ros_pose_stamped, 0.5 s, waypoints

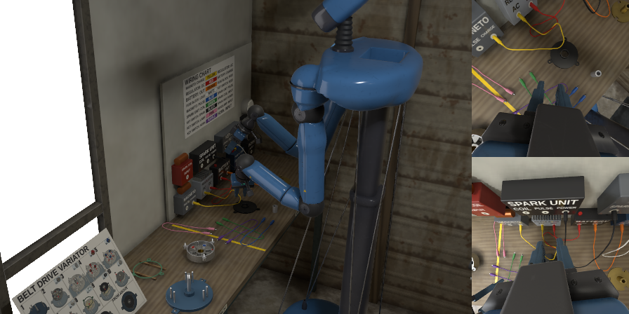R 545 -104 269, 53 10 -84, 18 -98 0, 26. L 407 67 156, 29 -41 -87, -83 -56 -1, 26. Base. Camera -463 1941 1256, 39 -82 -41, -90 -43 1
right_pose: {position: {x: 0.5448, y: -0.1041, z: 0.2691}, orientation: {x: -0.956, y: -0.085, z: -0.280, w: 0.025}}
right_gripper: {position: 0.0257}
left_pose: {position: {x: 0.4070, y: 0.0667, z: 0.1564}, orientation: {x: 0.853, y: -0.452, z: 0.230, w: 0.119}}
left_gripper: {position: 0.0257}
base: {forward: 0.0000, left: 0.0000, turn_left: 0.000}

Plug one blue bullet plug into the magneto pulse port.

left_pose: {position: {x: 0.3225, y: 0.0130, z: 0.0590}, orientation: {x: 0.683, y: -0.683, z: 0.183, w: 0.183}}
base: {forward: 0.0000, left: 0.0001, turn_left: 0.000}
